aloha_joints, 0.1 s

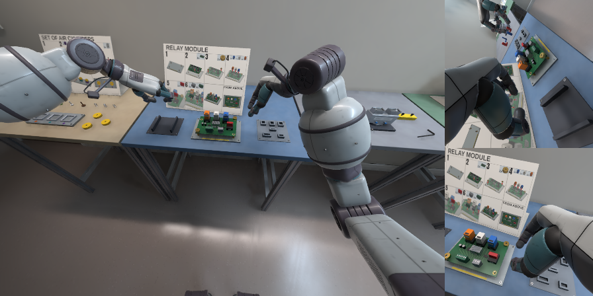R joints 67 25 -19 123 38 -100 53, 707 -92 155, 3 42 -91, 100 -8 0, 11, tips 21 36 153, 23 81 155, 8 54 93. L joints 104 65 -70 101 108 -52 -74, 780 285 135, 49 -6 -87, 2 100 -6, 17, tips 25 -32 133, 25 -85 135, 9 -54 92. Torso joints 388. Base. Camera 228 3 493, 64 2 -77, 4 -100 0
[1.808, 1.135, -1.222, 1.755, 1.889, -0.910, -1.286, 0.14, 0.025, -0.032, 0.133, 0.025, -0.085, 0.135, 0.009, -0.054, 0.092, 1.177, 0.429, -0.336, 2.149, 0.655, -1.745, 0.929, 0.09, 0.021, 0.036, 0.153, 0.023, 0.081, 0.155, 0.008, 0.054, 0.093, 0.388, 0.000, 0.000, 0.000]

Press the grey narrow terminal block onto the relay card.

done
